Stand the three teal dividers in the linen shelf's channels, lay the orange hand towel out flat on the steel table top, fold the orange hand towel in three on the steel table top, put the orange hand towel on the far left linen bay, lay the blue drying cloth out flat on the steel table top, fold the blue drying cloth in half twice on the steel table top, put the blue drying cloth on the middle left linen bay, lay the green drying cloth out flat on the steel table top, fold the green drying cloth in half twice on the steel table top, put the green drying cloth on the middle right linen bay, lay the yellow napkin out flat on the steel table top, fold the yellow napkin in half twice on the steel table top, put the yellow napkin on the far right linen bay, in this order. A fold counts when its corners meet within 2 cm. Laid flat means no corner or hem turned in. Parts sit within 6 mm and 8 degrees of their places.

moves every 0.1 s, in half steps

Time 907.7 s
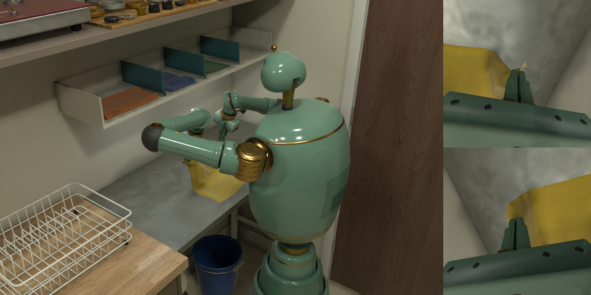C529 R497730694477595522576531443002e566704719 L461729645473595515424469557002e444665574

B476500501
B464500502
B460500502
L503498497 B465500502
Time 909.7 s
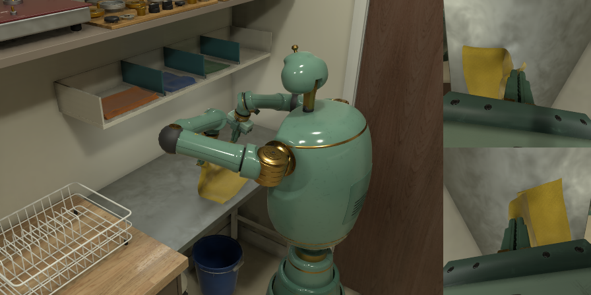C529 R511724682477595522577531444002e581693709 L476724633473595515424469557002e459660561

R502446500e511408503 L501446498e511446493
R502446500e510418499 L502448500e511446495
R502452500e510432498 L500452500e511452495
R500456500e509438496 L500456500e509456496
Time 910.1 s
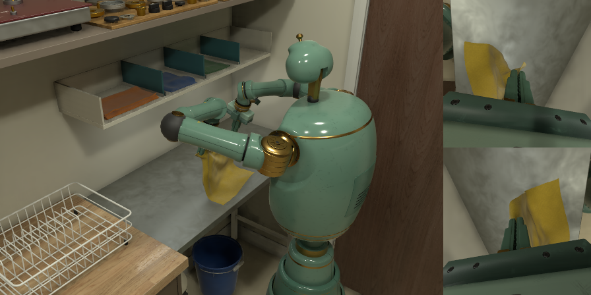C529 R511713682477595522577531444002e583675710 L476713633473595515424469557002e462649560

R500458500e507440496 L500456498e509456496
R500458500e507442496 L500458498e507456496
R502458500e507444496 L502460500e507458496
R502458500e507444496 L502460500e507458496
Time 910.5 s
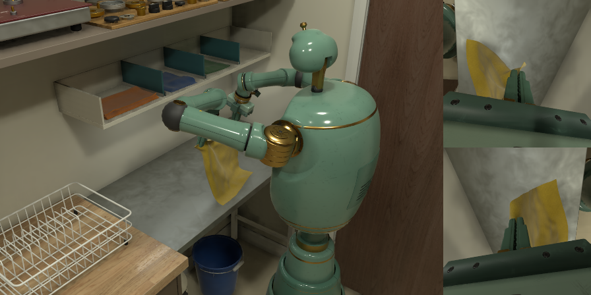C529 R511704682477595522577531444002e584662709 L476704633473595515424469557002e464639559

R502458500e505442497 L500458500e507458496
R500464500e505448497 L500464500e505462497
R500472500e505454497 L500472498e504468499
R500484500e503464497 L500484500e502478500
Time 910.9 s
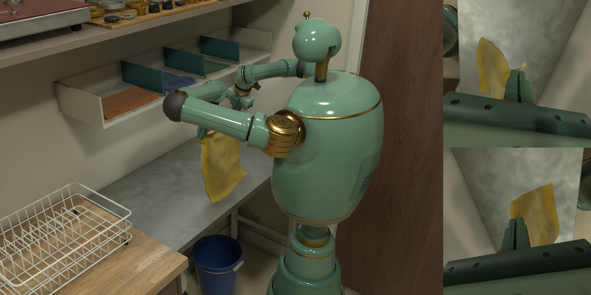C529 R511697682477595522577531444002e585651708 L476697633473595515424469557002e465631559

Re502480500 L500494500
hold
hold
hold
